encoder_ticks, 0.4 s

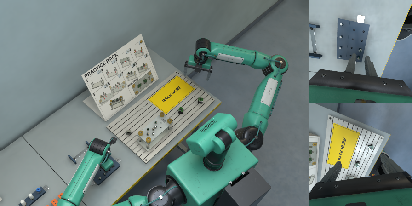R joints 117 61 -99 110 -73 99 -81, 512 -325 194, 1 0 -100, -76 -65 -1, 110. L joints 97 77 -89 135 -83 94 -21, 389 328 74, -1 -1 -100, -98 -17 1, 25. Torso joints 542. Base. Camera -269 593 1616, 44 -36 -82, -59 -81 4
3382,2744,927,3302,1223,3179,1130,110,3153,2919,1033,3588,1104,3119,1811,25,542,0,0,2048

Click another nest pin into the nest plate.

3382,2744,927,3302,1223,3180,1130,110,3079,2923,996,3594,1012,3056,1810,25,542,0,0,2048
